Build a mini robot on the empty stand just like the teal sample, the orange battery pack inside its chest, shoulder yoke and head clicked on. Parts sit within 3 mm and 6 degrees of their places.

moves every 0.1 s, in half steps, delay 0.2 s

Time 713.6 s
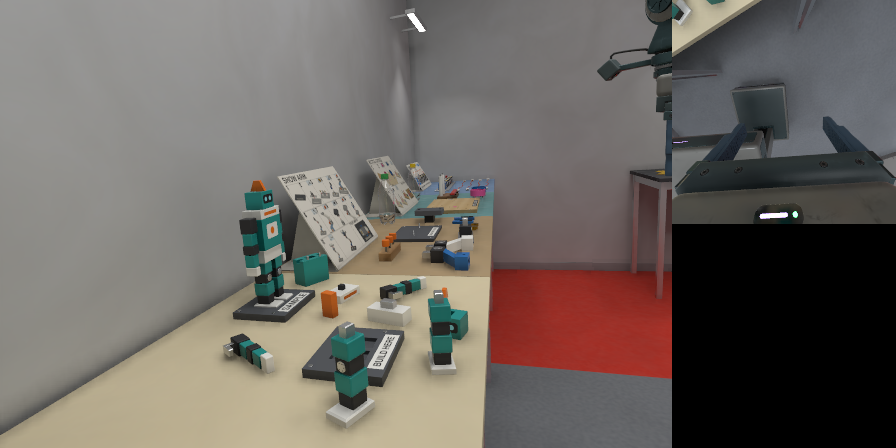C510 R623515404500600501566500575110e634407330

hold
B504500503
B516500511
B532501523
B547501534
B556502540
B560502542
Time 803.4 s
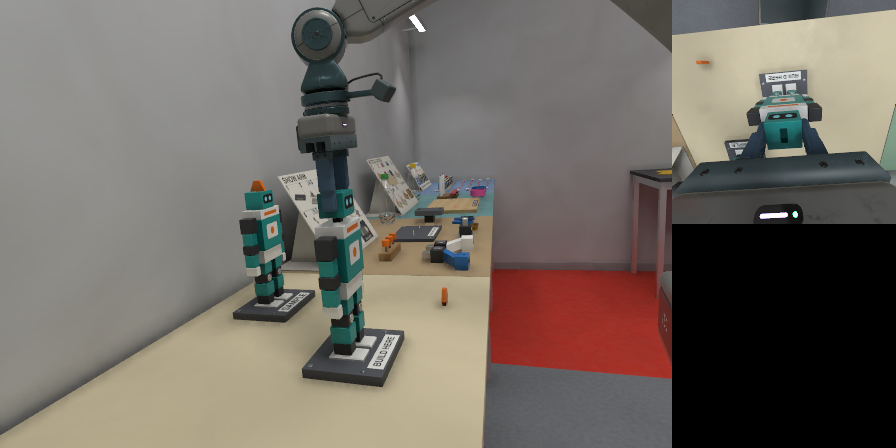C510 R501518406500600500464500407045e583430396

R500528500
R500528500
hold
hold
R500510500
R500502500
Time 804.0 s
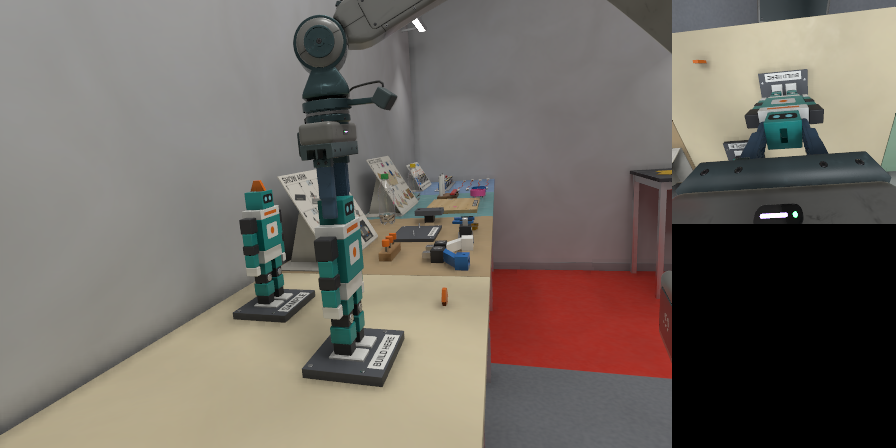C510 R500520406499600500464500407045e583431396

R500496500
R500492500
R500492500
R500492500
hold
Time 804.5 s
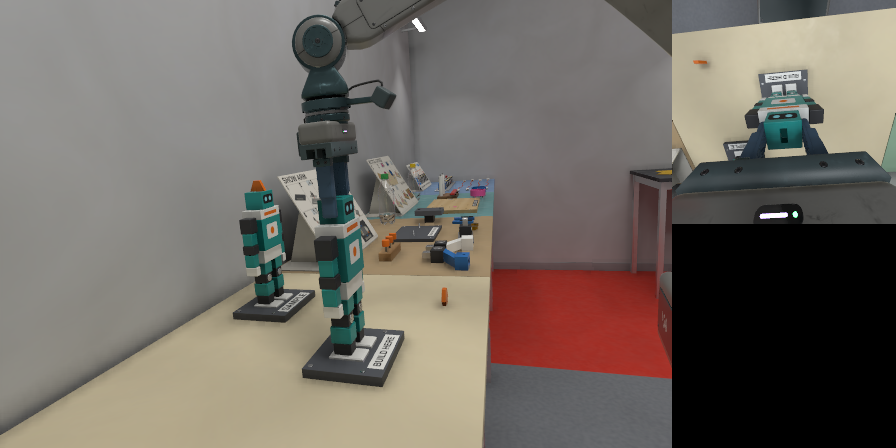C510 R500519406500600500464500407045e583431396

hold
hold
R500502500
R500506500
R500508500
R500504500500500500519
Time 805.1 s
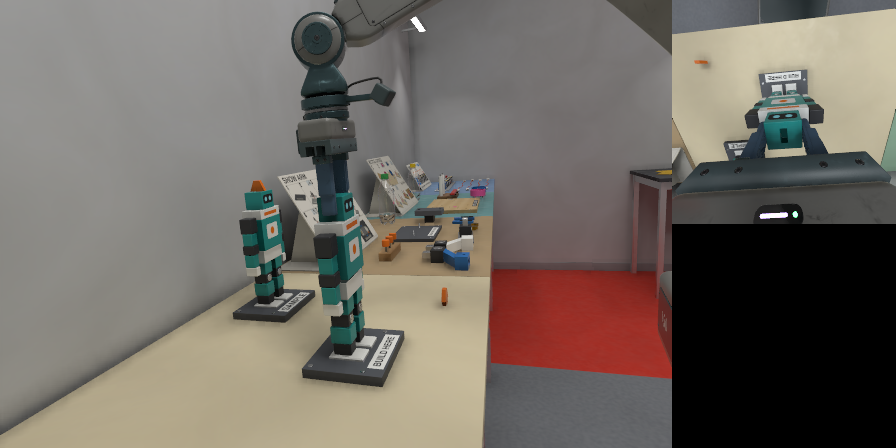C510 R500519406500600500464500407045e583431396

hold
hold
hold
R502498499
R502486499
R503468501
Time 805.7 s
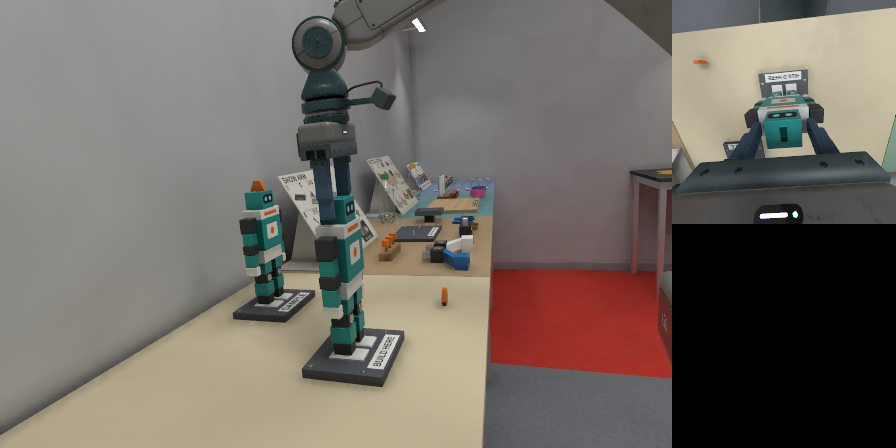C510 R500520406500600500464500407064e583431396

R508450507500502500500
R518440517500508500500
R543442538500526500500e543476487
R566452560500544500470e554474483
R582470574500554500500e556476482
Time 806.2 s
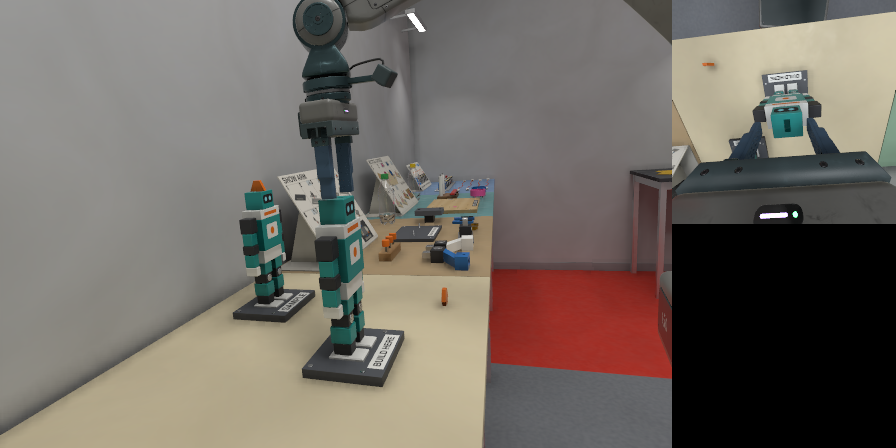C510 R504508410500600500457500410064e588426393

R583488576500558500500
R582516574500558500500
R578540572500558500500
R573562566500558500500
R565576559502560499500
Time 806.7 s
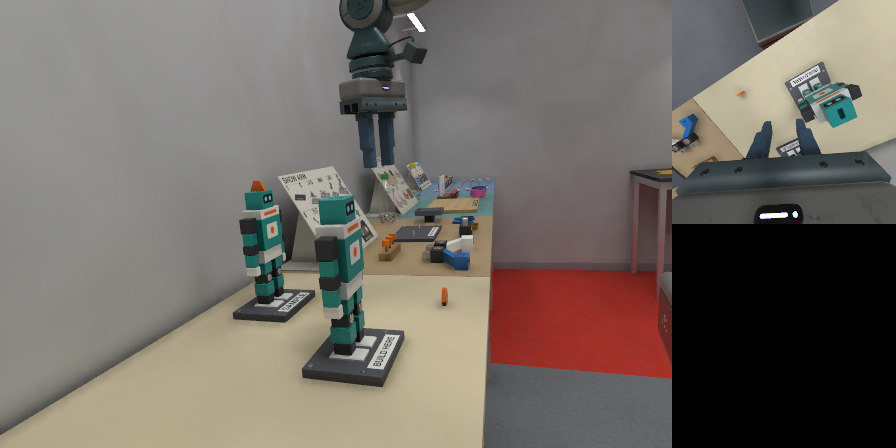C510 R523506427500600500422500437034e600422390

R558586553502560499500
R553592549502558499500
R551596545502558499500
R547598543503558501500
R540600538501558502500
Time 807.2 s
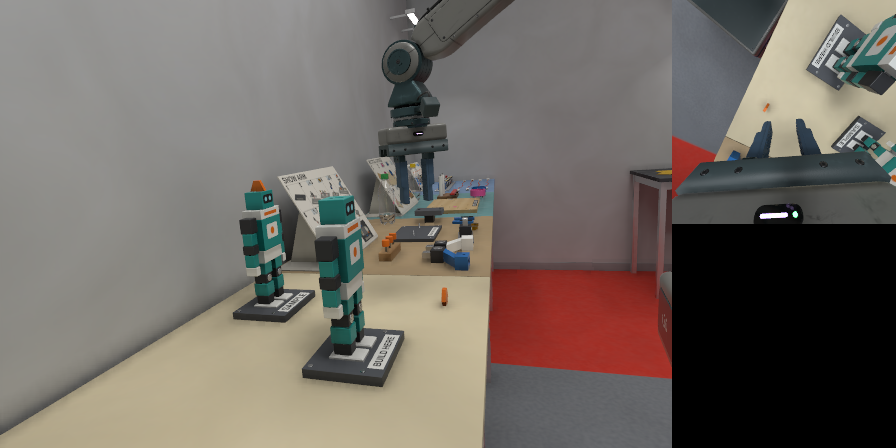C510 R539527441500600500401500485034e602427397

R536602533500556500500
R527598526502550499500
R522588520502540499500
R513572511503524501500
R507556505500512500500
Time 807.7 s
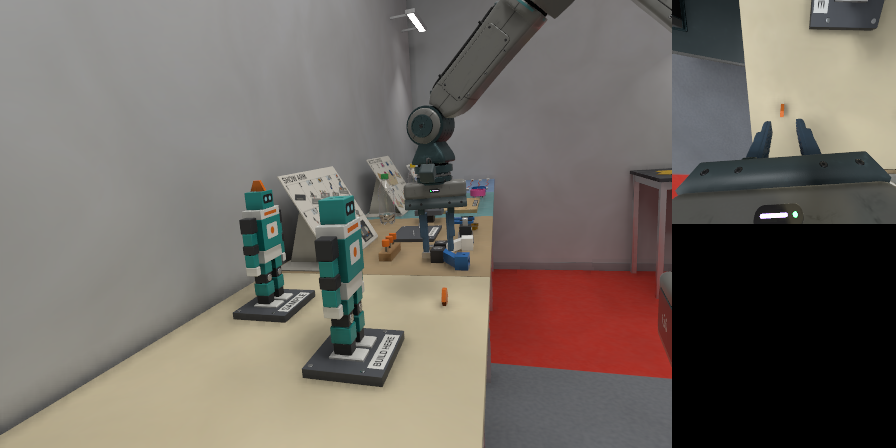C510 R548553450500600500406500533034e598437407

R500534500500504500500
R500516500
R500506500
R500504500
hold
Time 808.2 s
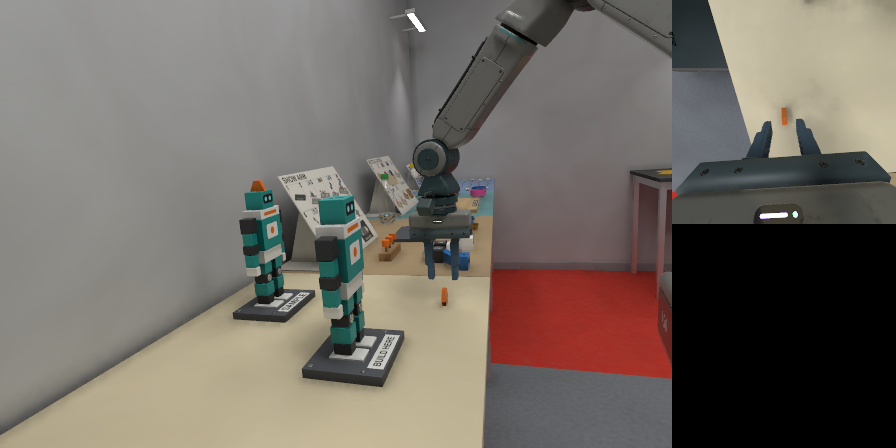C510 R549563451500600500409500541034e596441411

hold
R500500500
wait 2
R501506502
R502516504
R500528504500498500500
R500536504
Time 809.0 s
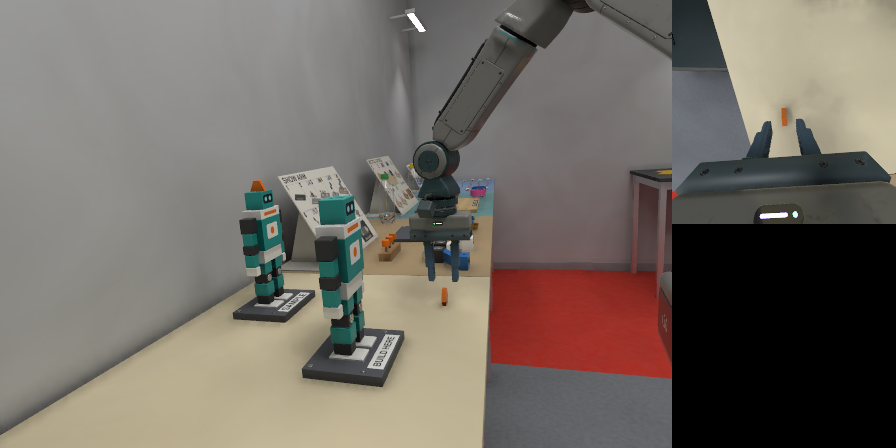C510 R549565451500600500409500541034e595442412

R499534503
R501526502
R500516500
R500508500
hold
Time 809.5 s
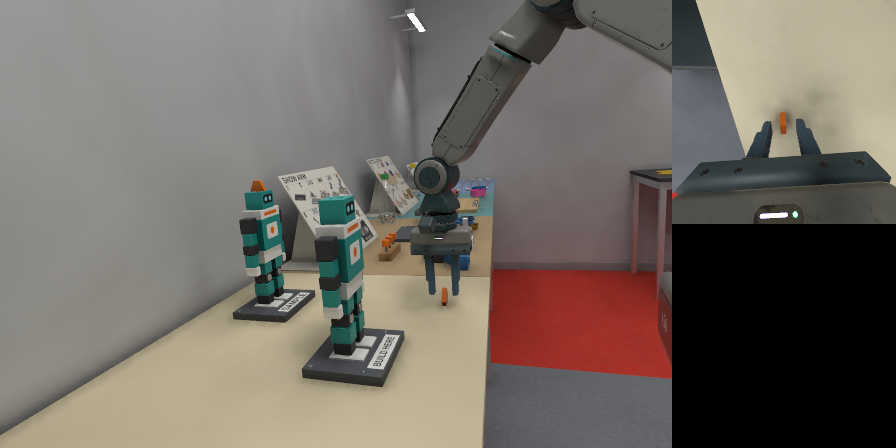C510 R549572452500600500408500540034e593447415

hold
R502500499500500500466
hold
hold
hold
hold
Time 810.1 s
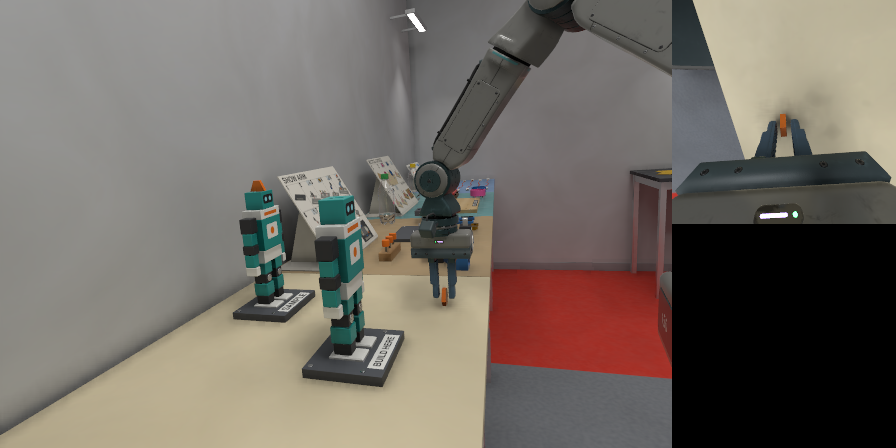C510 R549573452500600500408500540007e593447415

hold
R499484498
R496464497500502500500
R487436489500512500500
R474418477500526500500
R461404464500542500500
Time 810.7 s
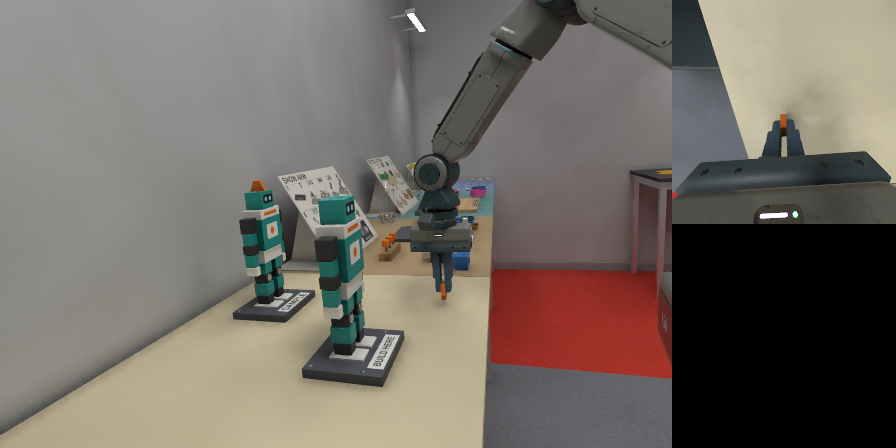C510 R548566451500600500410500543007e594442412

R454402456500552500500
R450404452500558500500
R449406450500560500500
R445408448500560500500
R443408448500558500500
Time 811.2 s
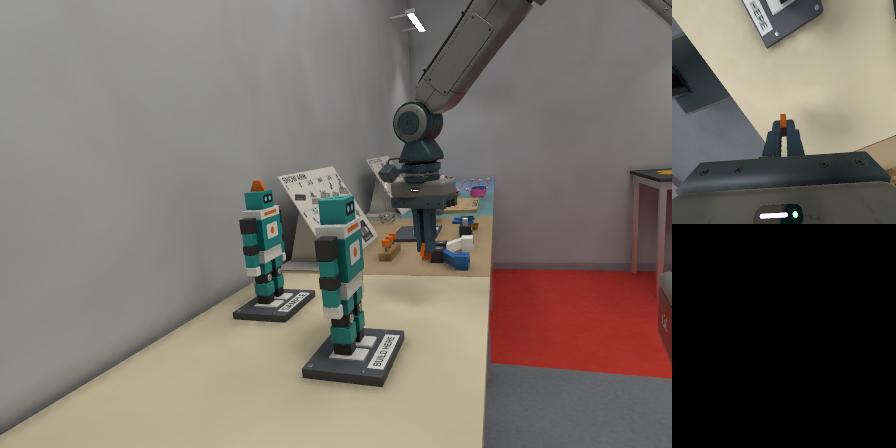C510 R537542440500600500437500578007e590428395

R440412446500558500500
R439416444500558500500
R437420441500560500500
R435424437500560500500
R430430435500558500500
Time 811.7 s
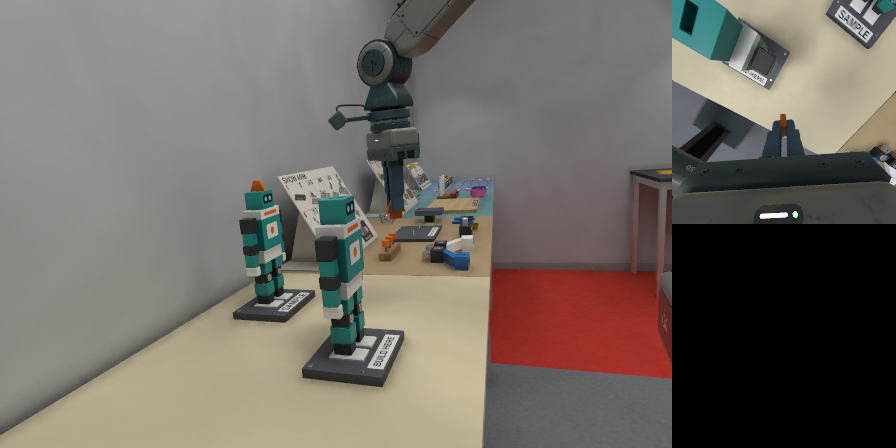C510 R520517425500600501490499599007e585419379

R426438433500558500500
R430450435500552500500
R437464441500542500500
R453488457500526500500
R467510472500512500500
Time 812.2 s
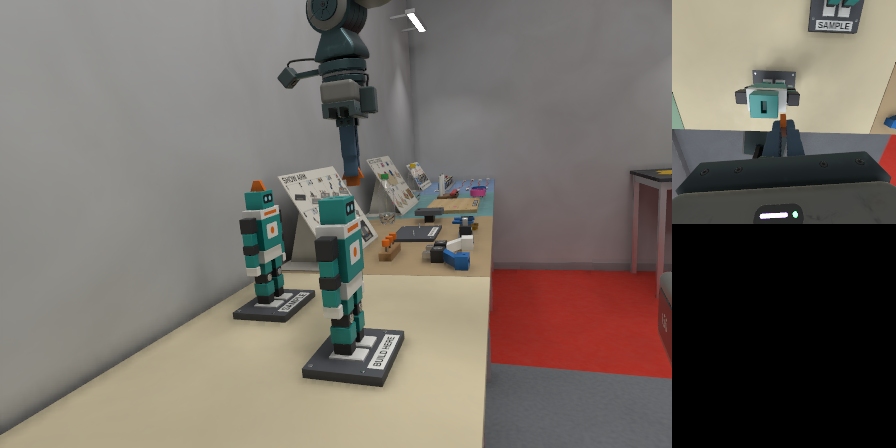C510 R505505410501600500530499595007e578418370

R484516486
R494510494
R500506500
R501506502
hold
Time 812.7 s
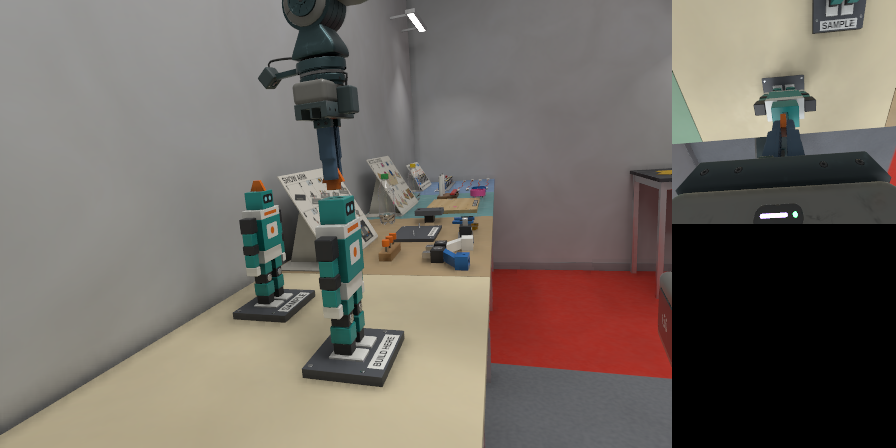C510 R500507406501600500535499593007e575419370

hold
hold
R501506502499502503500e505500509
R502512504
R505514504
R501512502
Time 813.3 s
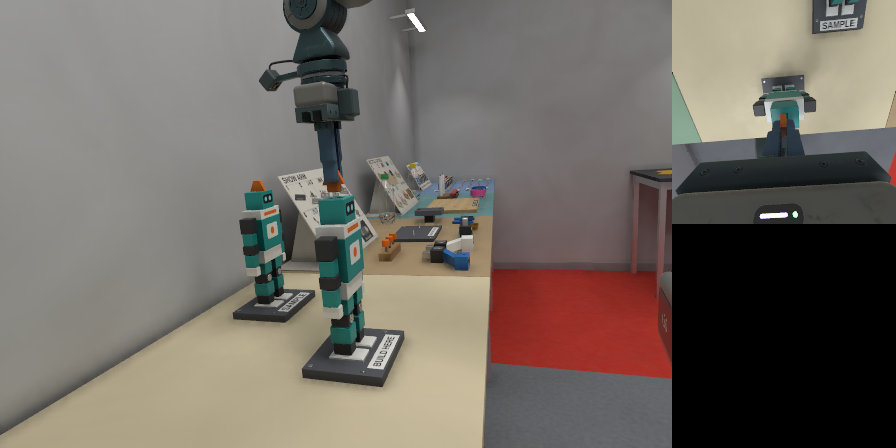C510 R500508406500600500536500593007e576419371

R500510500
R500510500
hold
hold
R500500500
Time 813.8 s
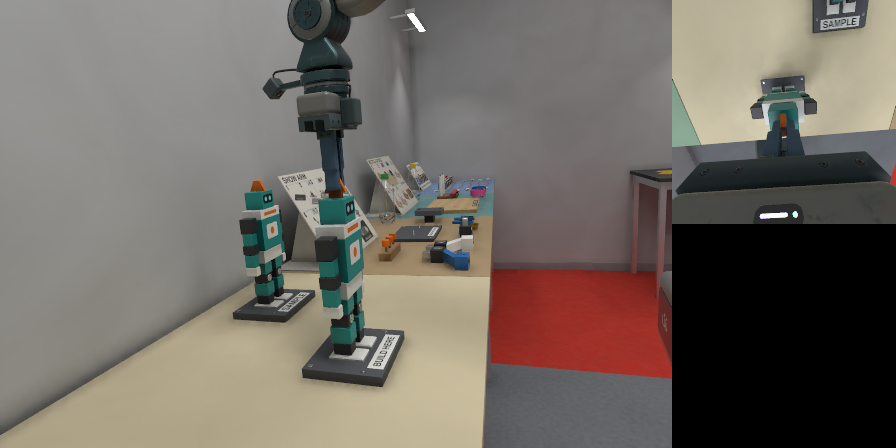C510 R501511406500600500536500593007e575420372

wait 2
R500506500
R500510500
R500510500
R500508500
hold
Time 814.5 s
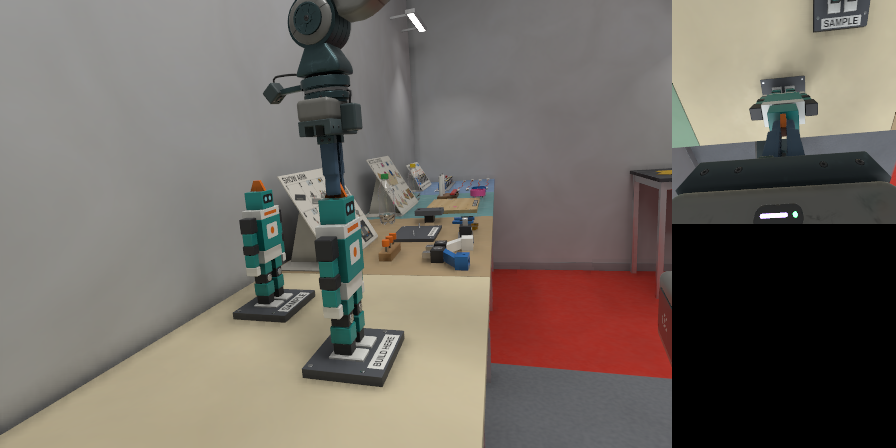C510 R500512406499600500536500593007e575420372

hold
R500504500499500498519
R500498500
R500484500500500500500
R501468497
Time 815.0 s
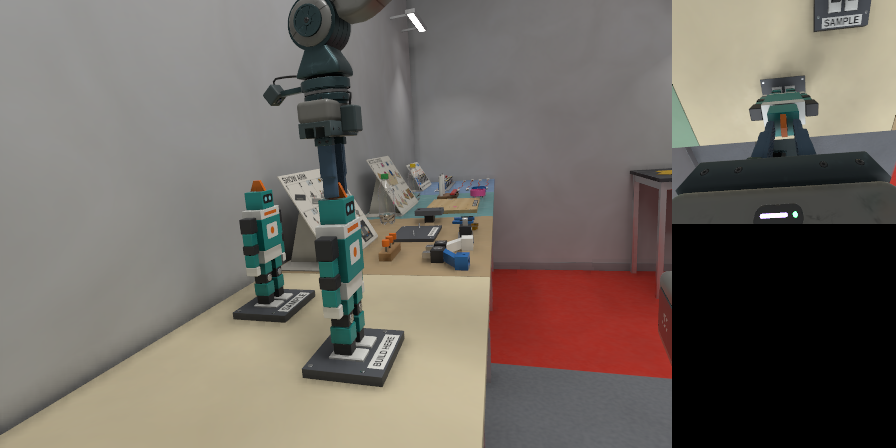C510 R500513406500600500536500593026e575420372

R505452488
R510442472
R519446442
R529458417
R530470412
